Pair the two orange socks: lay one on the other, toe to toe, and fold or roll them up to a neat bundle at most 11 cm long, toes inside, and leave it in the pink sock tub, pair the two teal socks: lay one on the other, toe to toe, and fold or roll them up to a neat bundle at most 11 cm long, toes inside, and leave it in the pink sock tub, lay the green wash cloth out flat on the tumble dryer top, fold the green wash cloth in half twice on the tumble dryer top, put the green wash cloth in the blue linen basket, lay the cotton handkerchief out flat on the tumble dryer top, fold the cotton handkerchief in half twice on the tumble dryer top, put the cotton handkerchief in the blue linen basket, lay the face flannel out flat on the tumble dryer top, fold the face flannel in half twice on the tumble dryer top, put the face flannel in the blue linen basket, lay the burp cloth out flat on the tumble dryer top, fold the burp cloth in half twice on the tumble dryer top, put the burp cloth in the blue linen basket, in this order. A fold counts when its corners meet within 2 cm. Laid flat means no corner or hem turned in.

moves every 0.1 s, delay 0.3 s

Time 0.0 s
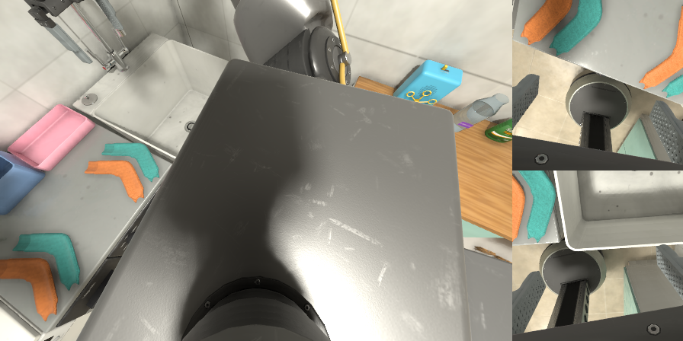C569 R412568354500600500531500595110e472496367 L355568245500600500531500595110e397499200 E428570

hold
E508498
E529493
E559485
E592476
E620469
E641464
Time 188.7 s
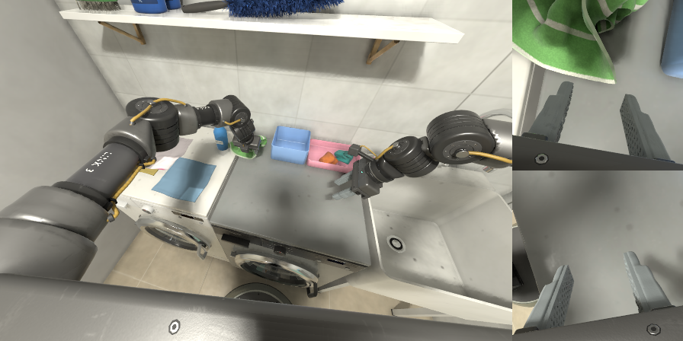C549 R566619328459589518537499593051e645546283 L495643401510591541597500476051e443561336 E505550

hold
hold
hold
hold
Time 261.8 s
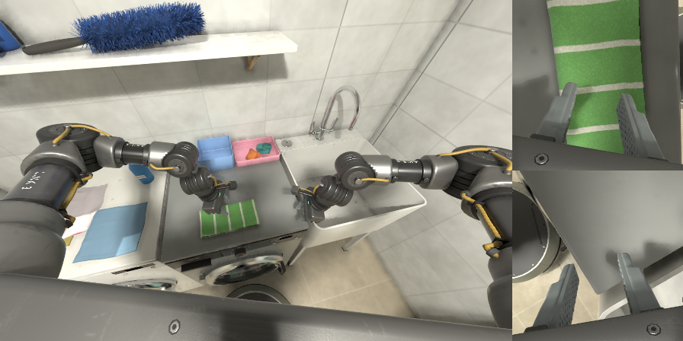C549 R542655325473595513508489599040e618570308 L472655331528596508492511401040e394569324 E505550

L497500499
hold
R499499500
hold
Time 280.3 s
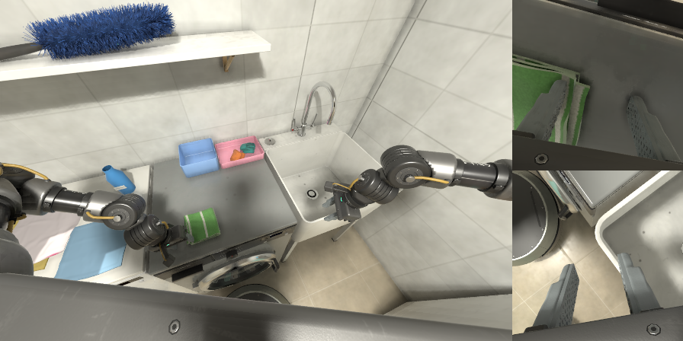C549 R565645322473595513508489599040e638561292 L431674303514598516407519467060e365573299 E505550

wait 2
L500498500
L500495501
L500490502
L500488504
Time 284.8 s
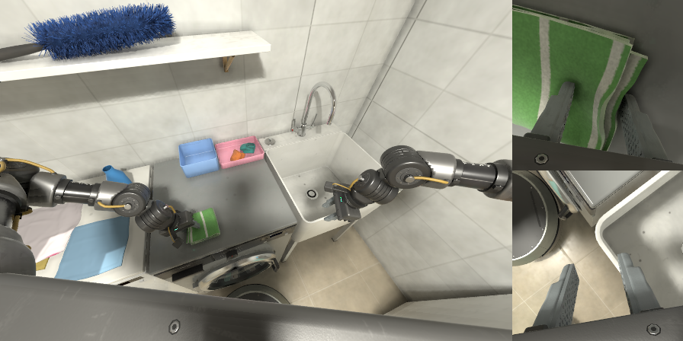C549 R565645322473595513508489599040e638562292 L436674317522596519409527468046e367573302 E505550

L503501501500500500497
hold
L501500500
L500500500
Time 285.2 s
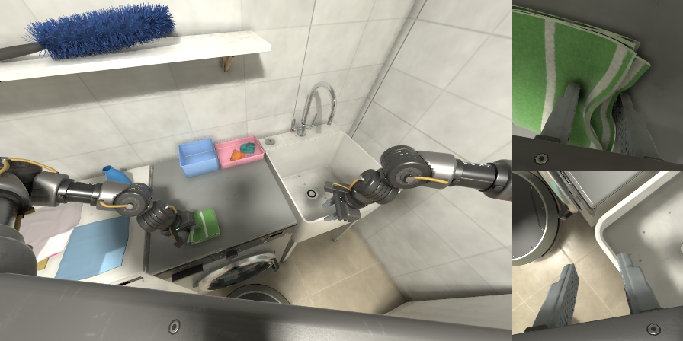C549 R565645322473595513508489599040e638562292 L437674318522596519409527468036e367573302 E505550

hold
L500500500500500500496
hold
L501500500500500500496
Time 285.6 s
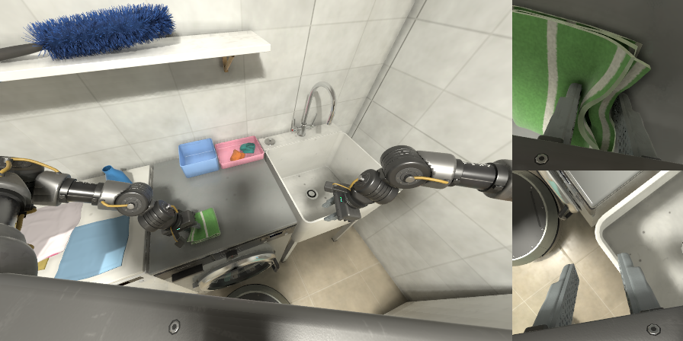C549 R565645322473595513508489599040e638562292 L438674318522596519409528468033e368573303 E505550

L502500501
L502500501500500500496
L502499501
L502499501500500500496
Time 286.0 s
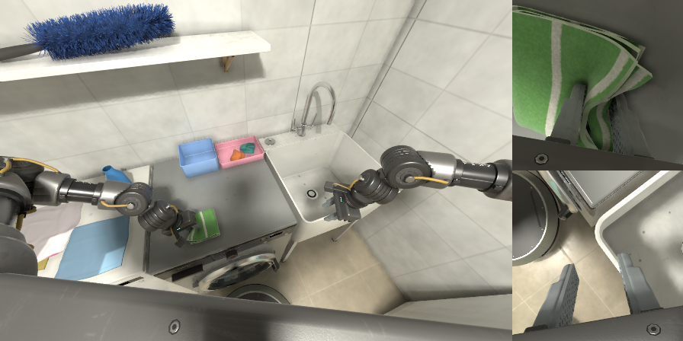C549 R565645322473595513508489599040e638562292 L438674318523596519409528468025e368573303 E505550

L503499501
L502500501500500500496
L502499501
L502499500500500500496
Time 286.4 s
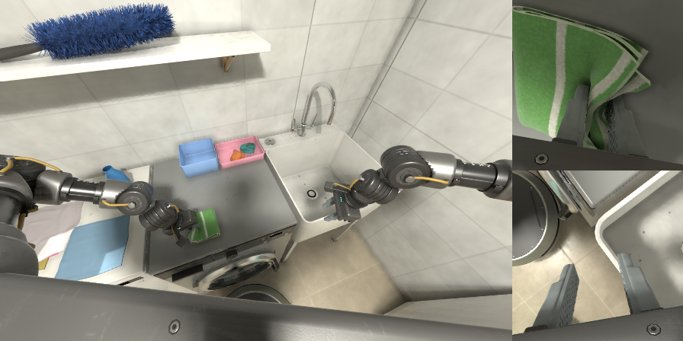C549 R565645322473595513508489599040e638562292 L439673318523595519409528468019e368573303 E505550

hold
L500500500500500500496
hold
hold
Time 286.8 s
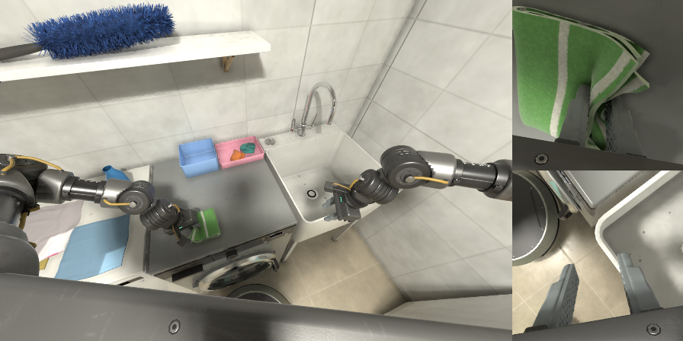C549 R565645322473595513508489599040e638562292 L440673319523595519409528468017e369573304 E505550

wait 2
L501498500499500501500
L503494501499500503500
L505487502499500504500
L506481503498500505500
L508474505497498506500
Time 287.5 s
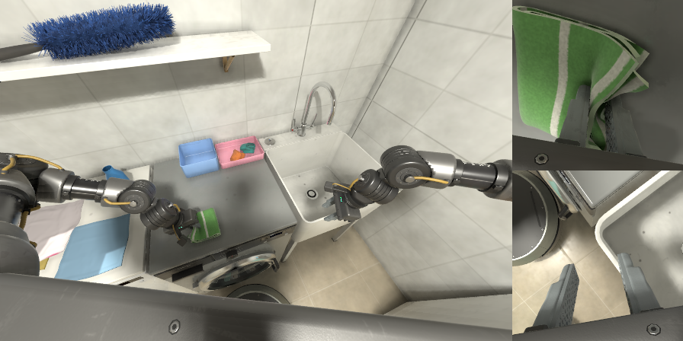C549 R565645322473595513508489599040e638562292 L440672319522596518409527468016e369573304 E505550

L510469506496495507500
L511465509496493508500e537466534
L510465510496492508500e540462530
L507468510496490507500
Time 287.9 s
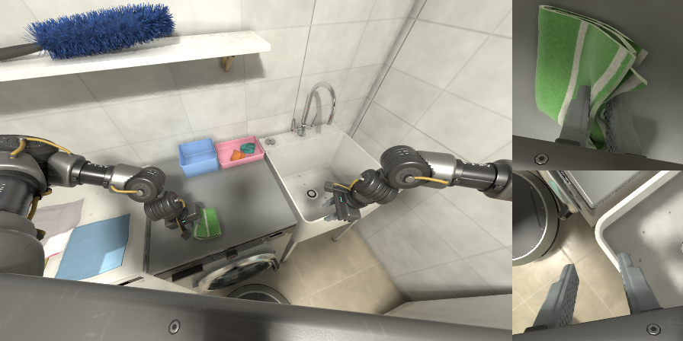C549 R565645322473595513508489599040e638562292 L443663320515598516408520465016e376567312 E505550

L504472510497488505500
L502477511498486502506
L501479512498485499500
L500481514498484499500
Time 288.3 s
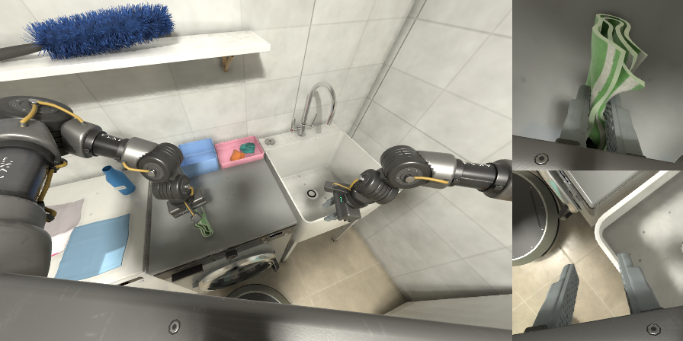C550 R564645322473595513508489599040e638562292 L446650324503599512412509453016e389553324 E505550

L499481516499484499506
L498480519499484499500
L497480520499484499506
L497481520499484499500
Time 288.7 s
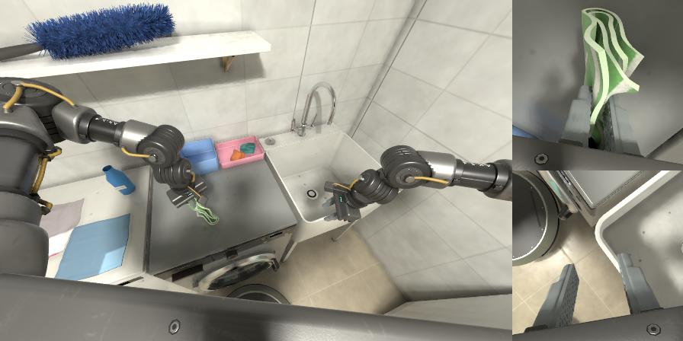C549 R565645322473595513508489599040e638562292 L447641330501600510425507434012e392545325 E505550

L496483521500484499506
L495485521500484499500
L496487522500483499500e502489499
L495488524501483499500
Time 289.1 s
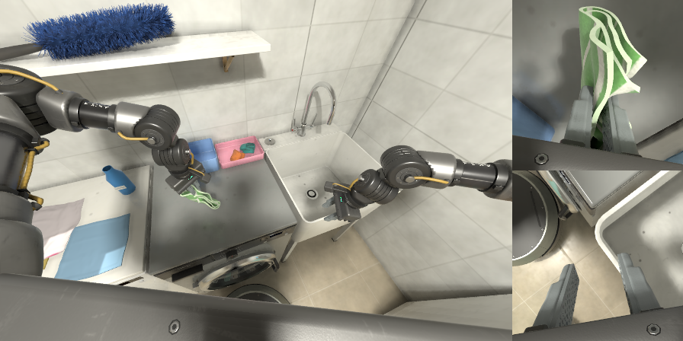C549 R565645322473595513508489599040e638562292 L445633338500600508442507419011e391539323 E505550

L494488526502484498500
L493489528503484498500
L493490530503484498500
L492491531503484498500
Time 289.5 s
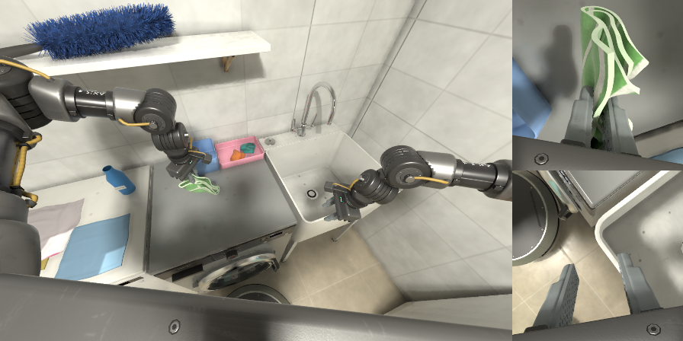C549 R565645322473595513508489599040e638562292 L443627348500600509464508407011e391535323 E505550

L491491532503484498500
L491493533503484498500
L491494532503484499500
L491496532504485499500
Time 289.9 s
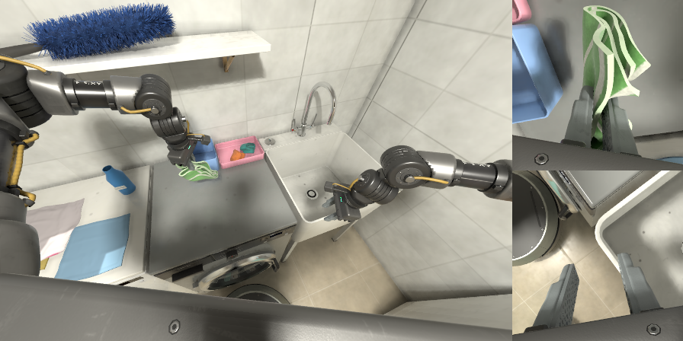C549 R565645322473595513508489599040e638562292 L440623360501599513486513402011e391534322 E505550

L490497533504486499500e509501505
L489499535504489499500e512499506
L489499538504491500500e514501507
L489500539504493500500
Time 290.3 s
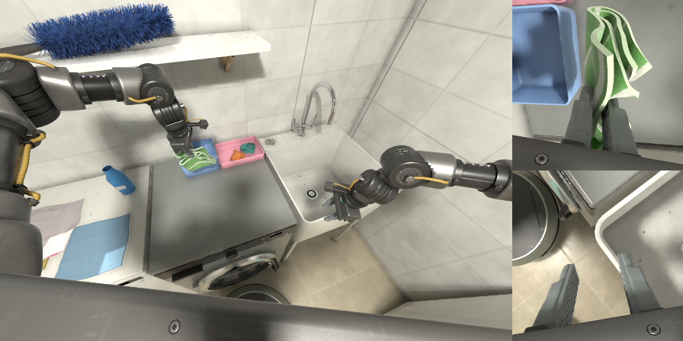C549 R565645322473595513508489599040e638562292 L436621374500599517509517402011e393535324 E505550

L489500538504493500500
L488501538505493501500
L500501502500500500500
hold
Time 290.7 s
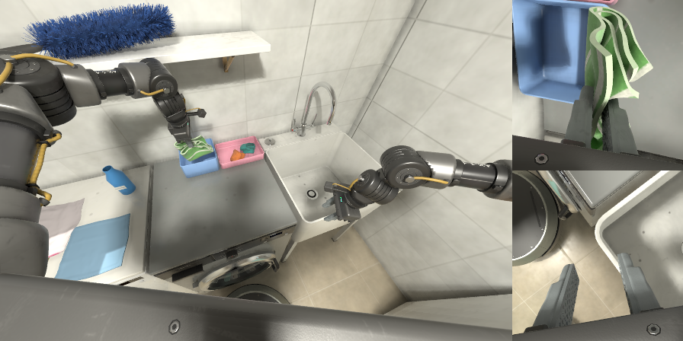C549 R565645322473595513508489599040e638562292 L431621390498598521521521405011e399536327 E505550

hold
hold
hold
hold
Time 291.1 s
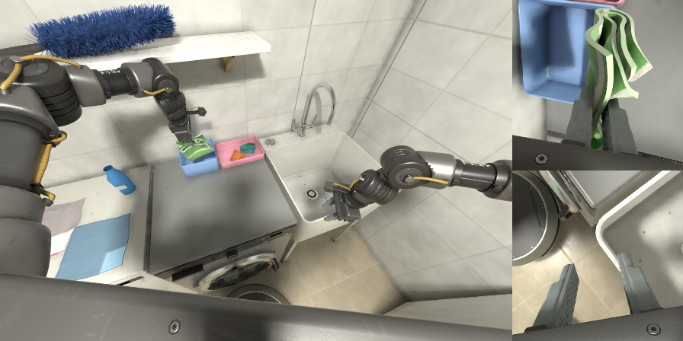C549 R565645322473595513508489599040e638562293 L431621391498598521521521405011e400537328 E505550

hold
hold
hold
hold
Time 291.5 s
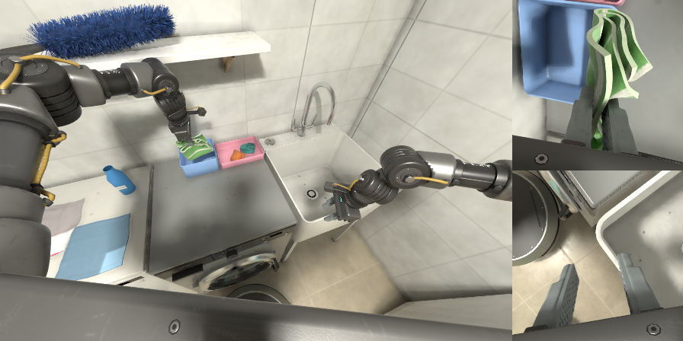C549 R565645322473595513508489599040e638562293 L431621391498598521521521405011e400537328 E505550

hold
hold
hold
L500501502501499500500
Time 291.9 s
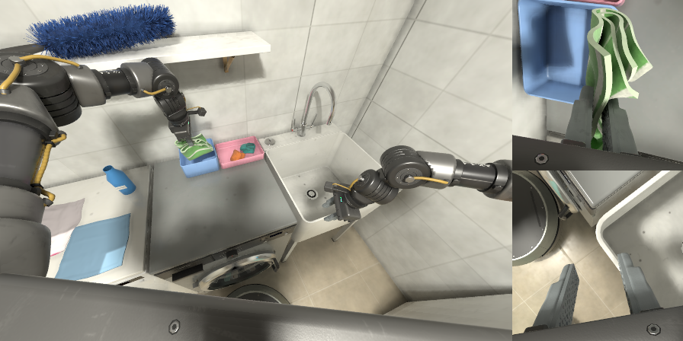C549 R565645322473595513508489599040e638562293 L431621391498598521521521405011e400537328 E505550

L499502502
L497503502503498501500
L494504502505496502500
R499500500 L494507504506495502500
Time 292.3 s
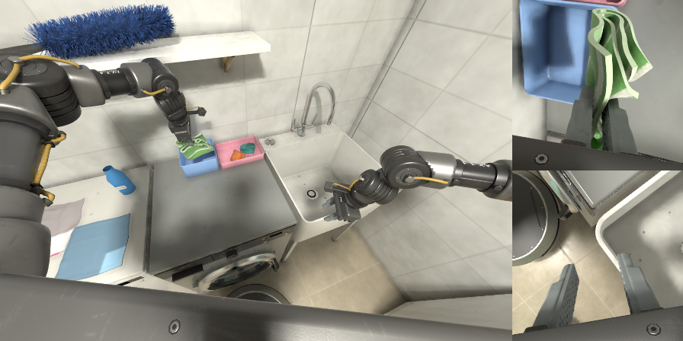C549 R565645322473595513508489599040e638562292 L431621391498598522522522405011e400537328 E505550

L493509506507495502500
L493511509506495502500
L493513510505495502500
L493513512504495501500
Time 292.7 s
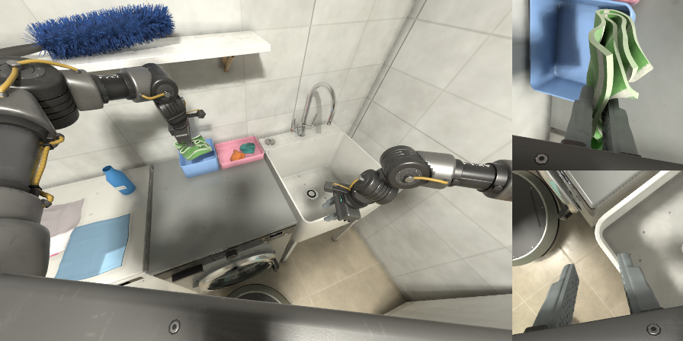C549 R564645322473595513508489599040e638562292 L429624392494596528526529408011e398538327 E505550

L493514513503495501500
L493514513502496501500
L495513513502497500500
L495513513502497500500
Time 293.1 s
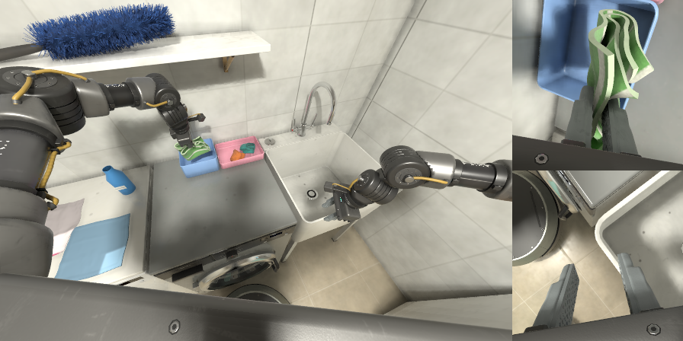C549 R564645322473595513508489599040e638562292 L426629397490594534532535412011e399542328 E505550

L495513513501498500500
L496514513
L496514513500499499500
L496514512
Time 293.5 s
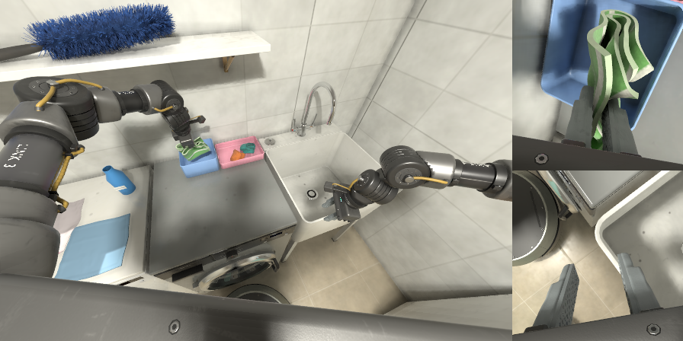C549 R564645322473595513508489599040e638562292 L424635402488593535536537414011e402547330 E505550

L495513512500499499500
L496512511
L496511510
L498508507501499500500
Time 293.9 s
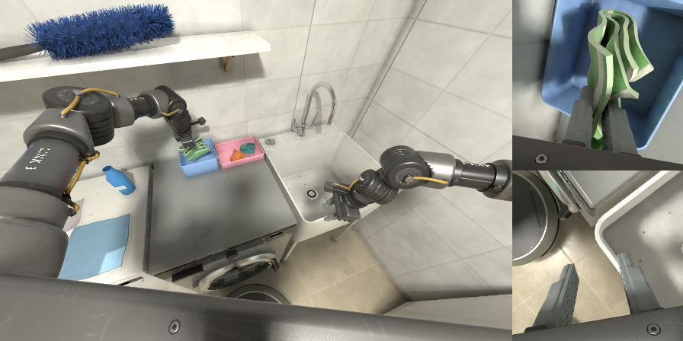C550 R564645322473595513508489599040e638562292 L422641408488593534537536414010e407552331 E505550

L498504504
L499501502
hold
hold
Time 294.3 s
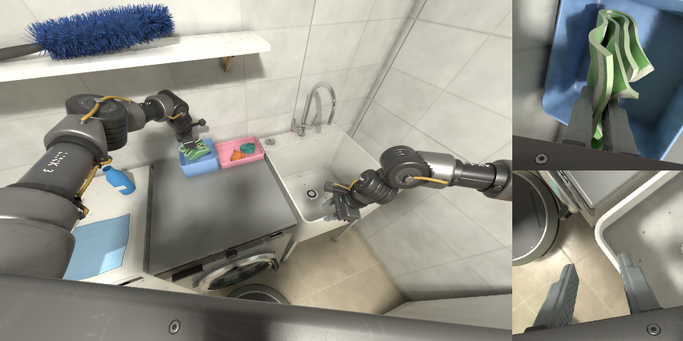C550 R564645322473595513508489599040e638562292 L421645411488593534538536415010e412557333 E505550

L499500499
hold
hold
hold
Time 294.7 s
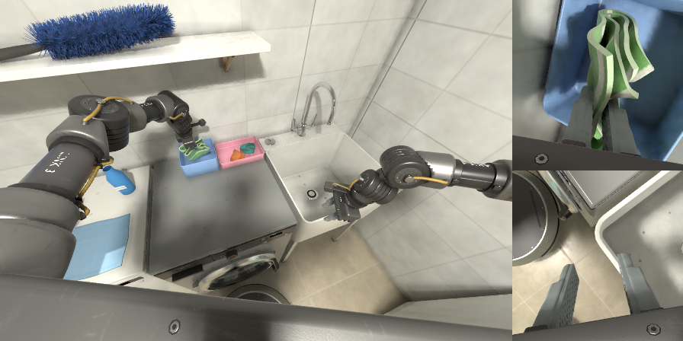C549 R564645322473595513508489599040e638562292 L420646412488593534538536415010e413558333 E505550

hold
hold
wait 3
L500500502
L499501505
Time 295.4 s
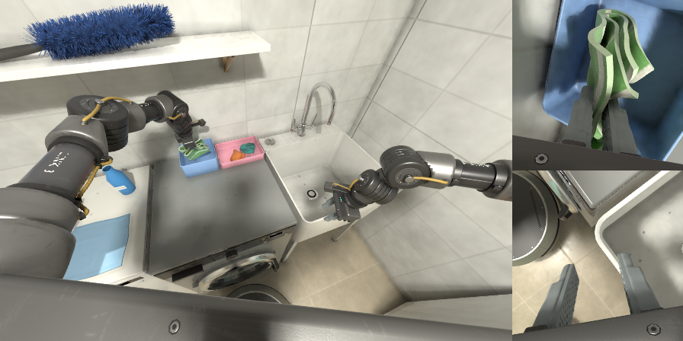C549 R564645322473595513508489599040e638562292 L420646412488593534538536415010e412558333 E505550

L498503509502500501500
L497504512503500501500
L496507513504500501500
L497510511504500502500
L499513505
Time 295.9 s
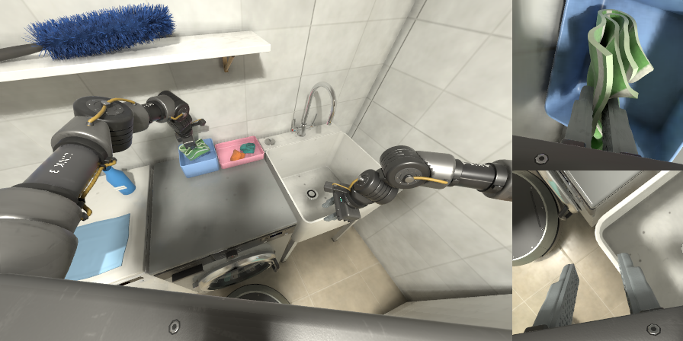C549 R564645322473595513508489599040e638562292 L420646414488593535538537415010e415559333 E505550

L501514499500499500500
L503515494499499499500
L503514492498500499500
L503513491497500498500
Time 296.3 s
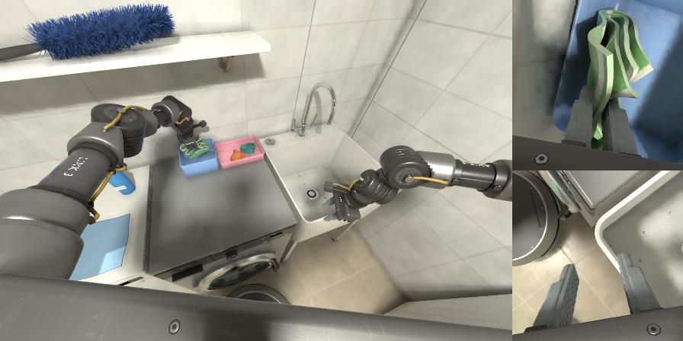C549 R564645322473595513508489599040e638562292 L419650418486591539537541417010e419564334 E505550

L504513490496500496500
L505513489495500495500
L504513489495499496500
L505513488495499496506
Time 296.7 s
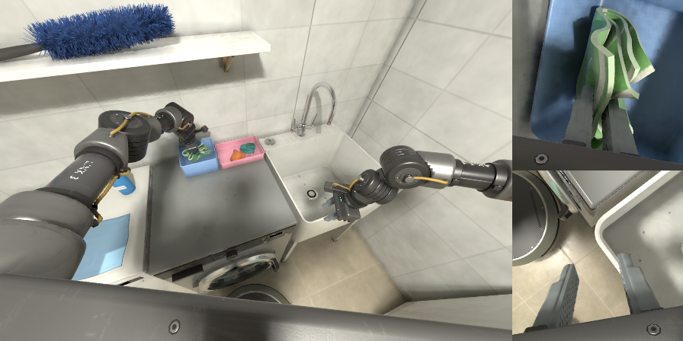C549 R564645322473595513508489599040e638562292 L420656415488592536538538416010e420568333 E505550

L506512488495499495500
L505511489494499495500
L505510489495498495500
L505508491496498496500e501503499
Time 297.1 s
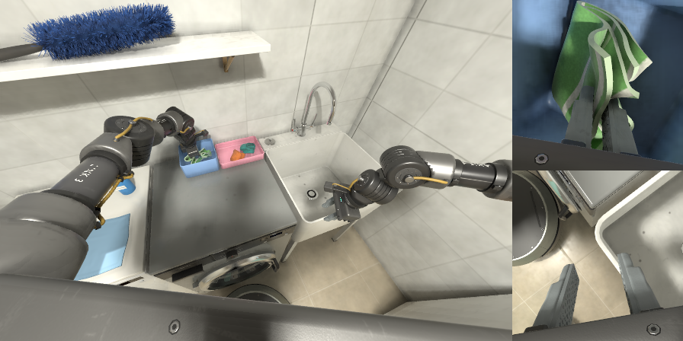C549 R564645322473595513508489599040e638562292 L422662410493595530541530414010e421571333 E505550

L502504494497499497500e501501500
hold
hold
hold
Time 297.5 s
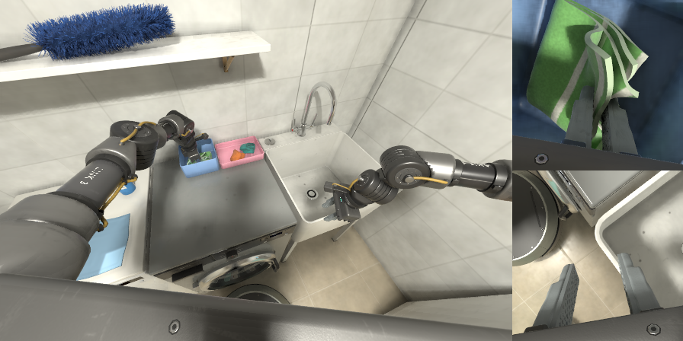C549 R564645322473595513508489599040e638562292 L424666406499597523545521413010e423573333 E505550

L500500500
L500500500500499499504
L500501499499499499500
L500501498499500500515
L501501497499501500509
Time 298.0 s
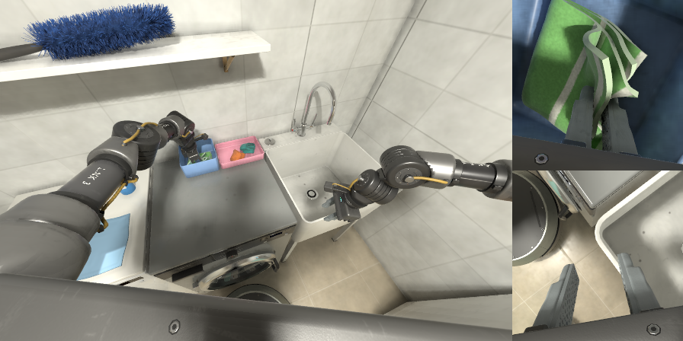C549 R564645322473595513508489599040e638562292 L424667406501598522545519413010e423574333 E505550

L501500497498500499520
L501499496498501499500
L502496496498502499514
L501492497498502499500
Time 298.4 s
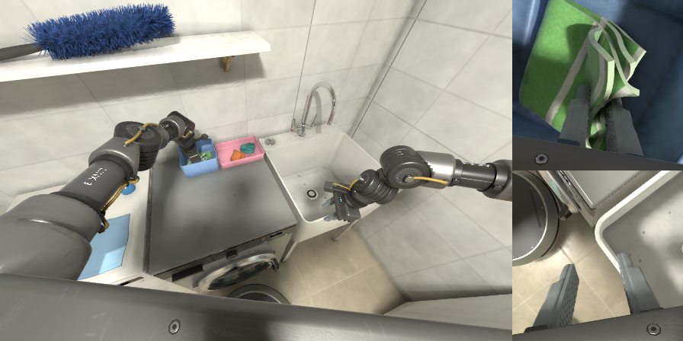C549 R564645322473595513508489599040e638562292 L424667405501598521545518412023e424574333 E505550

L501489498498503499500
L501488498499503499500
L500489498500503500500
L500491499
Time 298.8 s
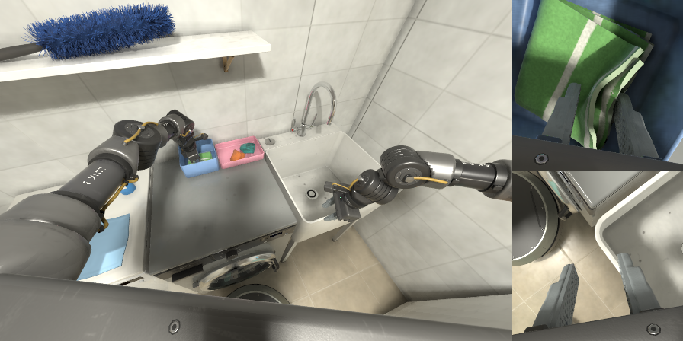C549 R564645322473595513508489599040e638562292 L425666404503598518543515411034e424573333 E505550

L501494500500502500505
hold
L499499500
L499500500500500500497
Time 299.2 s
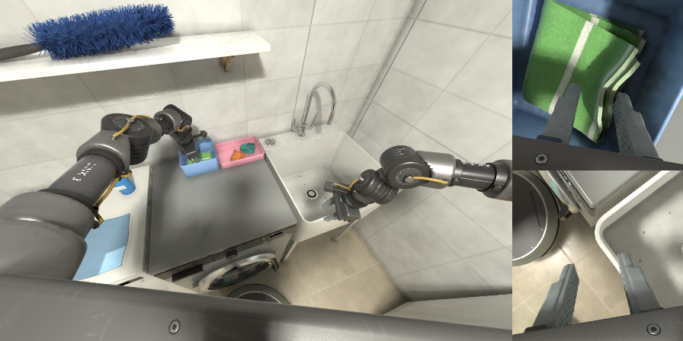C549 R564645322473595513508489599040e638562292 L425661403504598517540514409034e420569333 E505550

hold
L500500499
hold
hold
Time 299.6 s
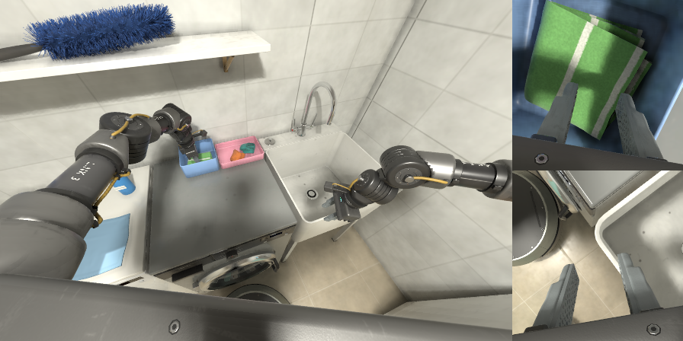C549 R564645322473595513508489599040e638562292 L425660403504598517539514409039e420568333 E505550

L500495501
L500489501499500501500
L501482501499501502504
L502478501499502502505
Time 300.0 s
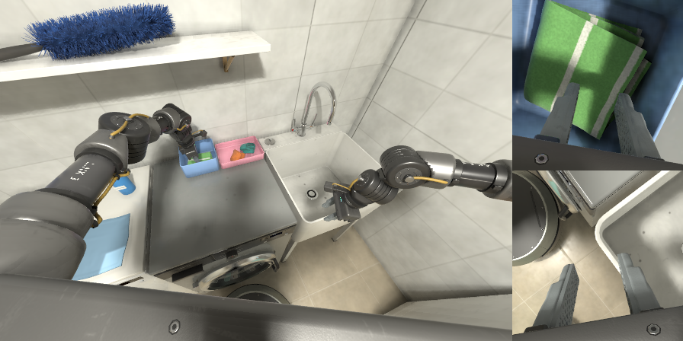C549 R564645322473595513508489599040e638562292 L425660403504598517539514409036e420568333 E505550

L504477501499503503500
L506478501499503503503
L507483500499503503500
L506488500499502502500
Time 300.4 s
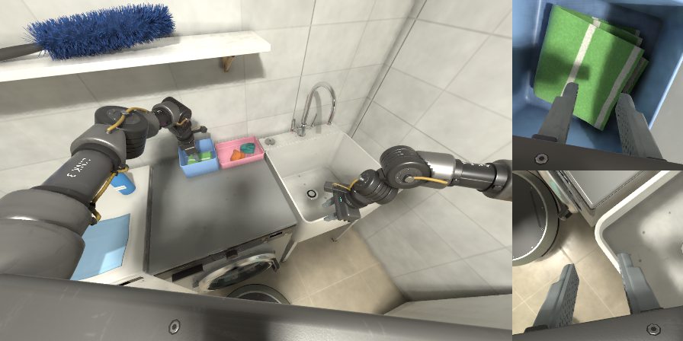C549 R564645322473595513508489599040e638562292 L425654404502599516537514408041e420564334 E505550

L504494500
hold
hold
L500501500
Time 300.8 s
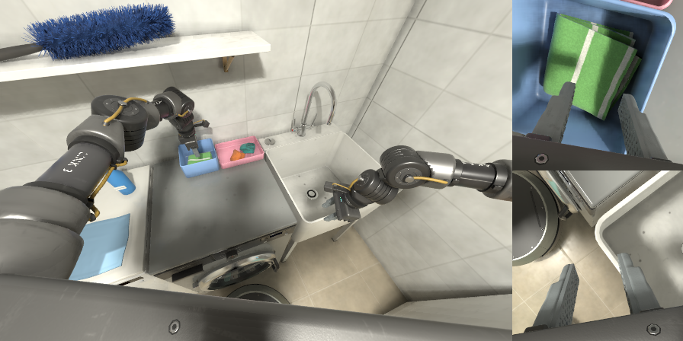C549 R564645322473595513508489599040e638562292 L428647404499599515533514407044e422559335 E505550

L498500499 B500500499
R502500499 L497500498 B500500496
R504500498500501500500 L495499498500499500500 B500500493
R505500497 L495500497 B500500489
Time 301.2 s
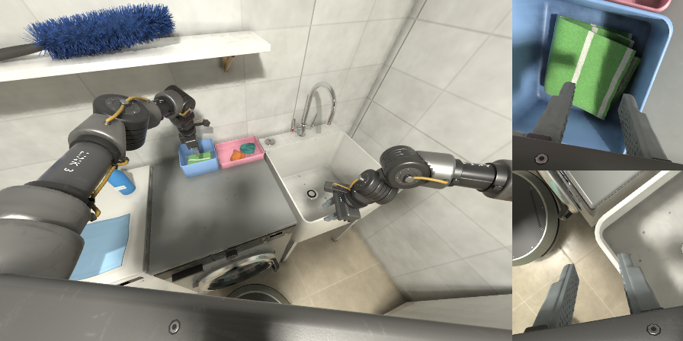C549 R564645322473595513508489599040e638562292 L428646404499599514533514407044e423558335 E505550

R505500496500502500500 L492500496500499500500 B500500486
R505500496 L489500495500498500500 B500500484
R505500496500501500500 L485499494500497500500 B500500482
R504499497500501500500 L481499492500497500500 B500500480
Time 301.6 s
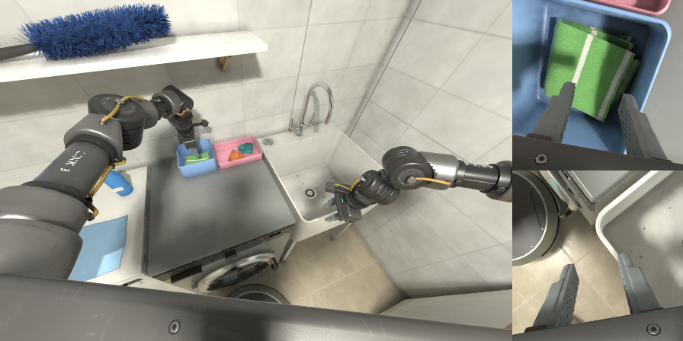C549 R566645321473595513509489599040e639562291 L427646403499599514534514407044e421558335 E505550

R503499498 L478500490500497500500 B500500479
R503500498500501500500 L476500489500496500500 B500500478
R502500498 L475500488500496500500e474492492 B500500477
L475500487500496500500e474492491 B500500477
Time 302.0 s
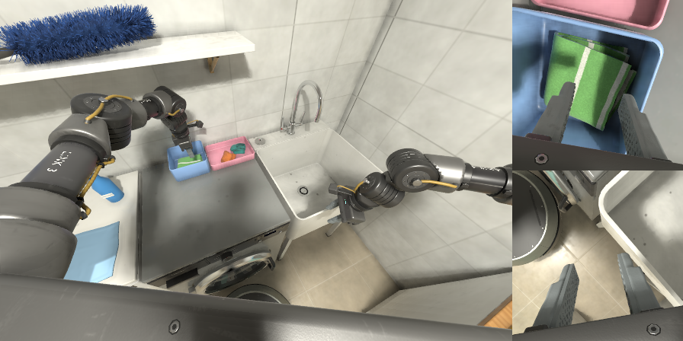C549 R568645320473595513511489599040e640562289 L420646401499599514537514408044e413557333 E505550

R501500500 L473499486500496500500e473495490 B500500477
L473500485500496500500e473498489 B500500478
L473500486500496500500e474498489 B500500479
R498500500 L474501486500496500500 B500500481
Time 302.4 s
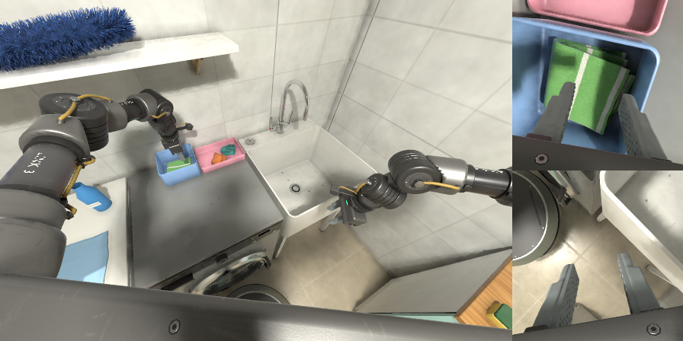C549 R568646319473595514512489599040e641562288 L410647396498599514542514410044e402555329 E505550

R497499501 L476500486499496500500 B500500483
R497498503500499500500 L478498486500496500500 B500500485
R497500502 L480500487500496500500 B500500488
R496500502500499500500 L482500489500497500500 B500500491
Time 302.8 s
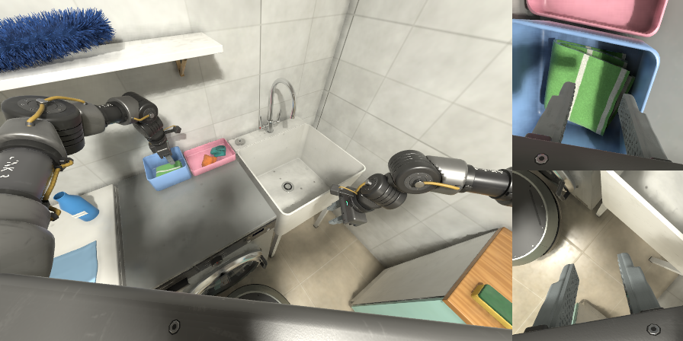C549 R568645319473595514512489599040e641562288 L399646390496599514547514413044e391553324 E505550

R495500503500499500500 L485500491500498500500 B500500494
R495500504500498500500 L489500492500498500500
R495500503 L491500493
R495500502 L493500495500499500500
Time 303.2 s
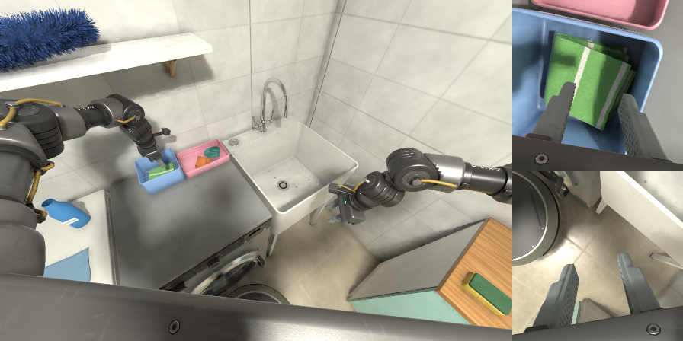C549 R567645320473595513511489599040e640562290 L391646385496599514552514416044e383553320 E505550

R497500502 L495500497
R498500501500499500500 L498500498500499500500
hold
hold
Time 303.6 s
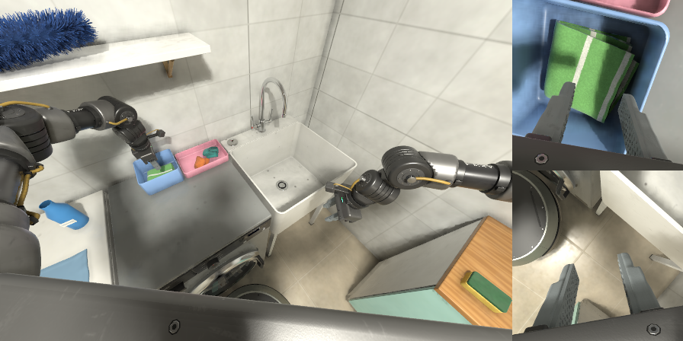C549 R565645321473595513509489599040e638562291 L386646382495599514554514417044e379553317 E505550

L501500500499504500500
L501500500499508500500
L501500501498512500500
L502501500497515500500
